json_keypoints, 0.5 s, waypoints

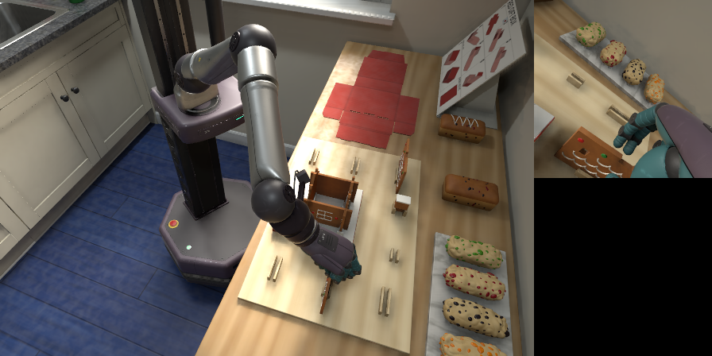R 739 -47 937, 5 4 -100, 80 59 7, 29, tips 16 26 124, 24 69 125, 7 69 125, -10 40 66, -21 39 59. Base. Camera 951 -358 1612, -55 38 -74, 58 81 -1
{"arm": {"points": [733.2, -52.5, 1057.0, 719.4, -61.6, 935.7, 758.6, -32.7, 938.8], "thumb": [15.5, 25.7, 123.7], "index": [23.5, 69.4, 124.9], "middle": [6.6, 69.3, 124.5], "ring": [-9.9, 40.1, 65.8], "little": [-21.1, 39.2, 59.1]}, "base": [0.0, 0.0, 0.000]}

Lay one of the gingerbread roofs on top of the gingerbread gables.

{"arm": {"points": [734.2, -52.3, 1050.6, 725.5, -57.0, 929.8, 753.7, -36.3, 932.0], "thumb": [14.9, 32.1, 124.3], "index": [23.7, 61.8, 125.5], "middle": [6.3, 60.8, 125.4], "ring": [-9.9, 40.1, 66.7], "little": [-21.1, 39.2, 60.0]}, "base": [0.0, -0.1, 0.000]}
